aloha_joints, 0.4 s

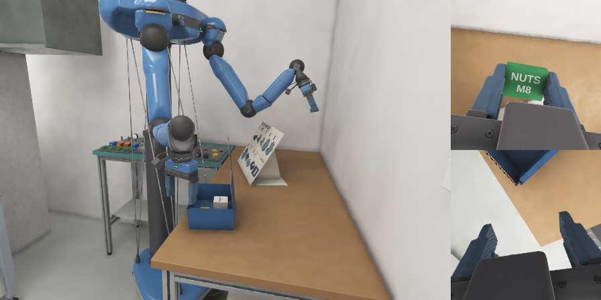R joints 35 10 98 0 -111 -125, 408 -447 142, -4 3 -100, 100 0 -4, 80. L joints 15 29 111 0 -112 0, 609 356 381, 46 12 -88, 25 -97 0, 49. Torso joints 842. Base. Camera 935 -1070 507, -49 83 -25, 86 52 3
[0.259, 0.510, 1.938, -0.001, -1.956, -0.003, 0.52, 0.616, 0.172, 1.704, 0.001, -1.929, -2.188, 0.85, 0.842, 0.000, 0.000, 0.000]

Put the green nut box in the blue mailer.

[0.254, 0.509, 1.946, -0.005, -1.961, -0.001, 0.47, 0.621, 0.173, 1.702, 0.003, -1.928, -2.193, 0.85, 0.842, -0.008, -0.019, 0.018]
